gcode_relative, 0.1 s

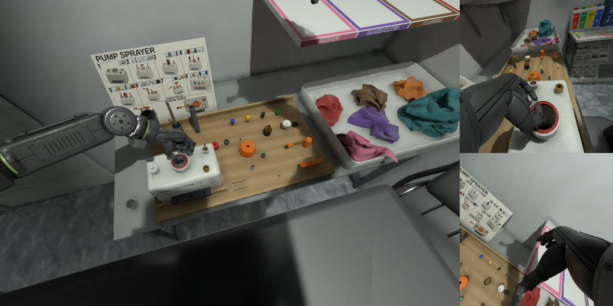R 517 -271 525, 0 0 -100, 100 0 0, 81, tips 13 -10 103, 18 89 104, 3 89 105, -11 90 102, -24 88 86. L 399 43 184, -48 -16 -86, -42 91 6, 3, tips 15 -28 90, 16 -50 89, 6 -37 57, -8 -35 50, -18 -34 46. Base. Head -15 61. Camera 116 -17 683, 46 -13 -88, -26 -97 0

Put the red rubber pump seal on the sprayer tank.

T2 G91 G1 X0.4 Y0.0 Z2.3 A0.0 B0.0 C0.0 S5.2
